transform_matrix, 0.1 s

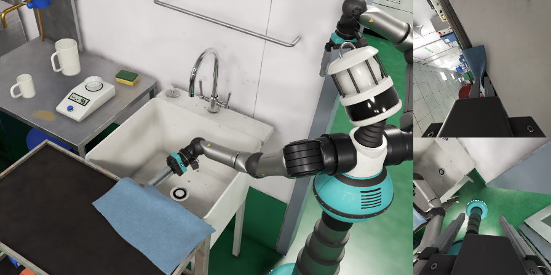R 334 -61 1287, 0 0 -100, 0 -100 0, 80. L 315 571 882, -44 86 -27, -16 -37 -92, 9. Camera -708 677 2072, 70 -21 -68, -24 -97 4
right matrix: 1.000 -0.001 0.001 0.334 -0.001 -1.000 0.001 -0.061 0.001 -0.001 -1.000 1.287; gripper: 0.080
left matrix: 0.883 -0.156 -0.442 0.315 0.364 -0.367 0.856 0.571 -0.296 -0.917 -0.268 0.882; gripper: 0.009

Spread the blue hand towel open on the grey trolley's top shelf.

left matrix: 0.883 -0.158 -0.442 0.315 0.364 -0.367 0.856 0.571 -0.297 -0.917 -0.266 0.884; gripper: 0.018
